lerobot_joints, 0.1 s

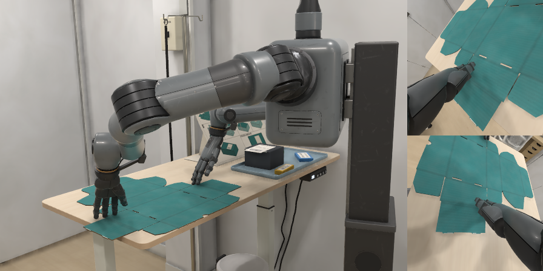R joints -5 62 -17 126 55 -79 -1, 396 -317 923, -35 -27 -90, 70 56 -44, 29, tips 58 103 74, 33 143 96, 6 153 101, -22 145 97. L joints 63 60 -87 104 70 -51 19, 538 160 912, -26 25 -93, -67 65 36, 29, tips 58 -103 74, 33 -143 96, 6 -155 98, -22 -144 97. Torso joints 766. Base. Camera -120 1154 1392, 36 -91 -21, -93 -36 -3
{"right_j1.pos": -5.1, "right_j2.pos": 62.2, "right_j3.pos": -17.5, "right_j4.pos": 125.6, "right_j5.pos": 55.0, "right_j6.pos": -78.6, "right_j7.pos": -0.9, "right_grip.pos": 30, "right_thumb_x.pos": 57.8, "right_thumb_y.pos": 103.0, "right_thumb_z.pos": 74.1, "right_index_x.pos": 33.4, "right_index_y.pos": 143.0, "right_index_z.pos": 96.2, "right_middle_x.pos": 5.6, "right_middle_y.pos": 153.0, "right_middle_z.pos": 101.2, "right_ring_x.pos": -21.9, "right_ring_y.pos": 144.6, "right_ring_z.pos": 97.0, "left_j1.pos": 63.4, "left_j2.pos": 59.6, "left_j3.pos": -86.5, "left_j4.pos": 103.9, "left_j5.pos": 70.4, "left_j6.pos": -50.7, "left_j7.pos": 18.9, "left_grip.pos": 30, "left_thumb_x.pos": 57.5, "left_thumb_y.pos": -103.4, "left_thumb_z.pos": 73.9, "left_index_x.pos": 33.3, "left_index_y.pos": -142.9, "left_index_z.pos": 96.2, "left_middle_x.pos": 5.6, "left_middle_y.pos": -154.6, "left_middle_z.pos": 98.4, "left_ring_x.pos": -21.9, "left_ring_y.pos": -143.9, "left_ring_z.pos": 96.8, "t1.pos": 765.6, "forward.pos": 0.0, "left.pos": 0.0, "turn_left.pos": 0.0}

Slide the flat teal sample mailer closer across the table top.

{"right_j1.pos": -4.0, "right_j2.pos": 62.2, "right_j3.pos": -18.7, "right_j4.pos": 124.8, "right_j5.pos": 55.6, "right_j6.pos": -80.1, "right_j7.pos": -1.2, "right_grip.pos": 27, "right_thumb_x.pos": 58.6, "right_thumb_y.pos": 102.9, "right_thumb_z.pos": 74.1, "right_index_x.pos": 33.1, "right_index_y.pos": 143.1, "right_index_z.pos": 95.8, "right_middle_x.pos": 5.6, "right_middle_y.pos": 147.1, "right_middle_z.pos": 107.7, "right_ring_x.pos": -21.8, "right_ring_y.pos": 144.6, "right_ring_z.pos": 97.0, "left_j1.pos": 63.7, "left_j2.pos": 58.9, "left_j3.pos": -86.8, "left_j4.pos": 103.3, "left_j5.pos": 71.4, "left_j6.pos": -51.8, "left_j7.pos": 18.3, "left_grip.pos": 27, "left_thumb_x.pos": 57.5, "left_thumb_y.pos": -103.5, "left_thumb_z.pos": 73.9, "left_index_x.pos": 33.3, "left_index_y.pos": -142.9, "left_index_z.pos": 96.2, "left_middle_x.pos": 5.6, "left_middle_y.pos": -148.9, "left_middle_z.pos": 104.6, "left_ring_x.pos": -21.4, "left_ring_y.pos": -143.9, "left_ring_z.pos": 96.8, "t1.pos": 765.2, "forward.pos": -6.2, "left.pos": 0.0, "turn_left.pos": 0.0}
